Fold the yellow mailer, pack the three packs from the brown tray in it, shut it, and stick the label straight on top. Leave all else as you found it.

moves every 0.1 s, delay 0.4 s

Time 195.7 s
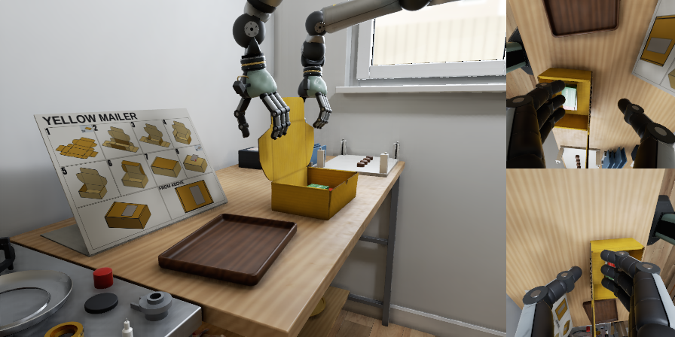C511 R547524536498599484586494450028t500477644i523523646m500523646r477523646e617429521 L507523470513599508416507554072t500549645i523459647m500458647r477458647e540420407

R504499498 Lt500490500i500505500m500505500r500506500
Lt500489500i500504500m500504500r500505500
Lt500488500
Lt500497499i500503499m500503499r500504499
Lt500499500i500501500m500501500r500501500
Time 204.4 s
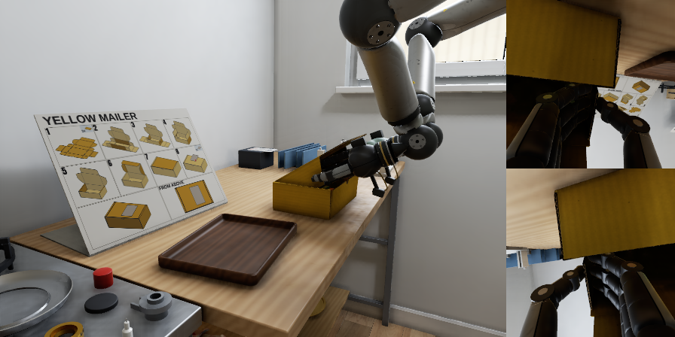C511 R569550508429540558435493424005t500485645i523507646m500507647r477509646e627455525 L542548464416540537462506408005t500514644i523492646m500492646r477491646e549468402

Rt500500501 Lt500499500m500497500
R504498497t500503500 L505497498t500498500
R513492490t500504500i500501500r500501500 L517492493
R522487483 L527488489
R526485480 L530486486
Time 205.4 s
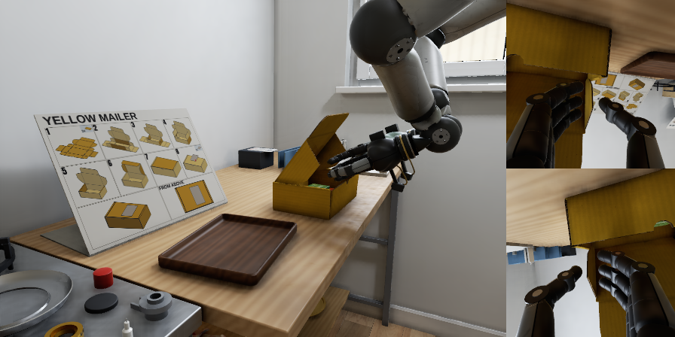C511 R579544500429540557435493424023t500479645i523519647m500519647r477519647e632459529 L554543458416541537462506408023t500521645i523481647m500481647r477480647e552477389

hold
hold
R502499498 L501499499
R502500499
hold
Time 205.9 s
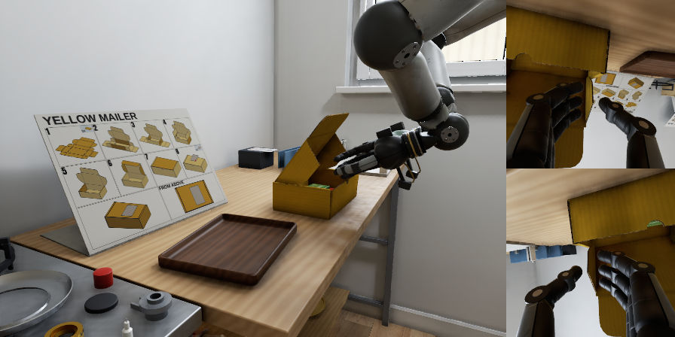C511 R579544499429540558435493424023t500479645i523519647m500519647r477519647e632459529 L555542458416540537462506408023t500521645i523481647m500481647r477480647e552478388

hold
hold
hold
R500499499 L500499499
R498499500 L498499500 B498499500
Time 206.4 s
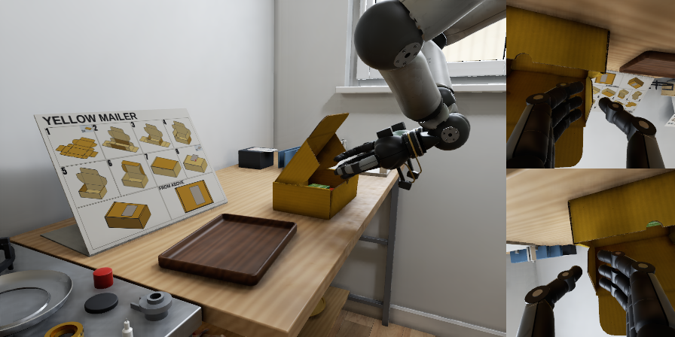C511 R580544499429540558435493424023t500479645i523519647m500519647r477519647e632459529 L555542458416540537462506408023t500521645i523481647m500481647r477480647e552478388

R496499500 L496499501 B496498501
R495499501 L495499501 B494496501
R494499501 L494499501 B493495501
R492499502 L492499502 B491495502
R491499502 L491499502 B490494502
R489499501 L488499502 B489493502
R487499502500501500500 L487499502500501500500 B487493502
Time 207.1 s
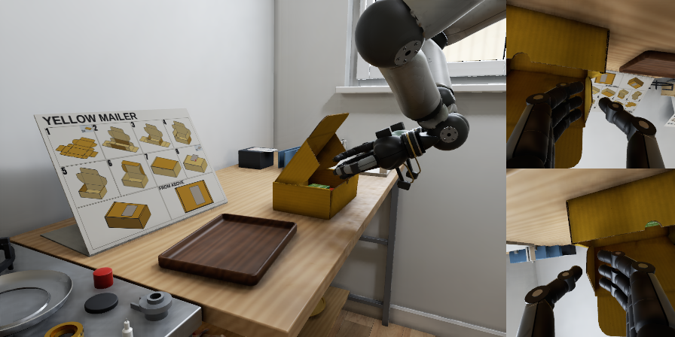C511 R579544499429540558435493424023t500479645i523519647m500519647r477519647e634459528 L554542458416540537462506408023t500521645i523481647m500481647r477480647e553476389

R487499502 L487499503 B487493502
R488499502 L487498503 B487492502
R486499502 L485498503 B486491503
R487499503 L486499503500500500500 B486492503
R488499502 L487499502 B487492502
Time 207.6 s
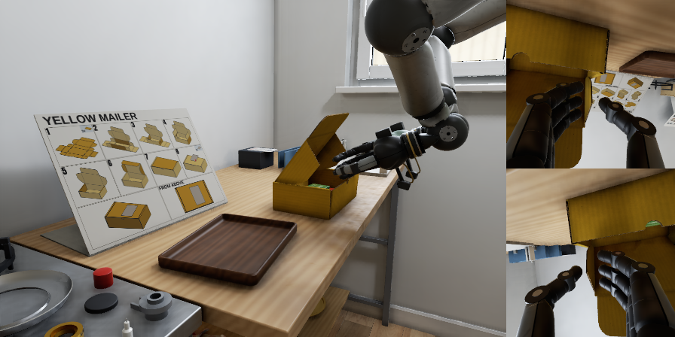C511 R579544499429540558435493424023t500479645i523519647m500519647r477519647e639459526 L554542458416540537462506408023t500521645i523481647m500481647r477480647e558470391

R488499502500501500500 L487499502 B488493502
R488499502 L488499502500501500500 B489493502
R490500502 L489499502 B490494502
R491499501 L490498502 B490494502
R493499501 L493498501 B492495502
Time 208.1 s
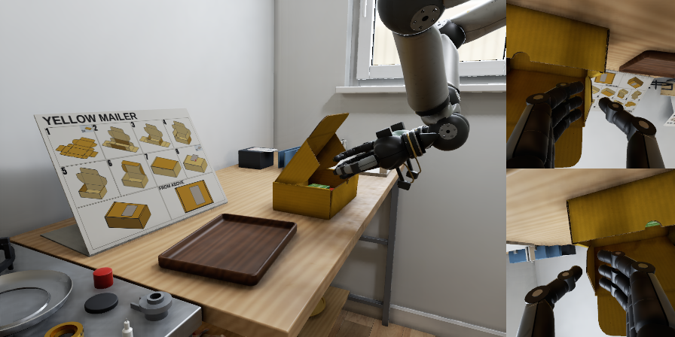C511 R579544499428540557435493424023t500479645i523519647m500519647r477519647e645458524 L554542458416540537462506408023t500521645i523481647m500481647r477480647e564461396

R494499500 L494499501 B493496501
R496499500 L496499501 B495497501
R497499500 L498499500
hold
hold
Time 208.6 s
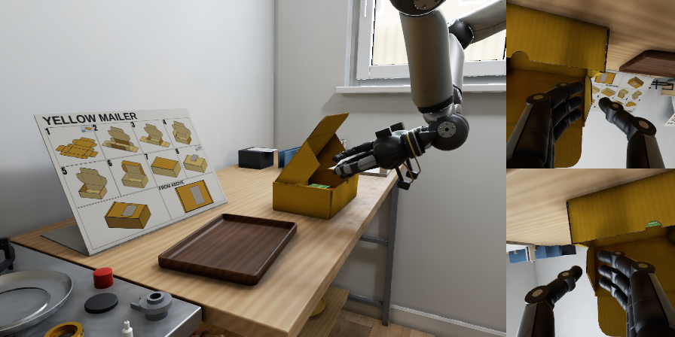C511 R579544499428540557435493424023t500479645i523519647m500519647r477519647e649457522 L554542458416540537462506408023t500521645i523481647m500481647r477480647e569454401

hold
hold
hold
R510499514498496496500t500499500i500502500m500502500r500502500 L504473504491508502500t500502500i500498500m500498500r500499500
R518500529496492491500t500495500i500506500m500505500r500505500 L505449509482516503500t500505500i500495500m500496500r500496500e487455493
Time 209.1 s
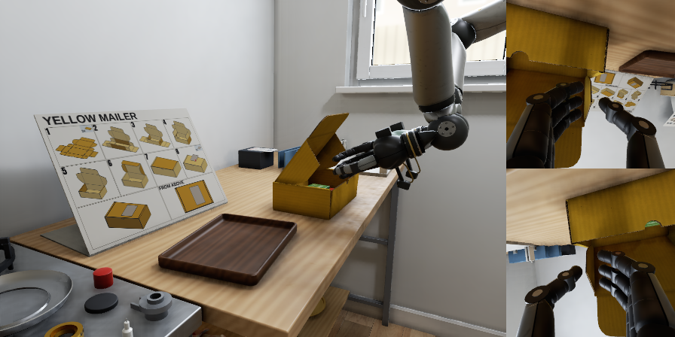C511 R579544499428540557435493424023t500479645i523519647m500519647r477519647e649457521 L554542458416540537462506408023t500521645i523481647m500481647r477480647e569453402

R522499536495490489500t500492500i500509500m500508500r500509500 L505441513477520504500m500496500e487434498
R522500535494491488500t500489500i500511500m500510500r500511500e503447518 L506447514474521504500t500503500e495422509
R516500533491492487500t500488500i500511500m500512500r500512500e524462530 L505455513473521504500e502422508
R510502528486492487500t500487500i500512500m500512500r500512500e541479539 L506465512474521504500e504436497
R503504524481492486500t500487500i500512500m500512500r500512500e548490538 L507472513474522504500e501457484
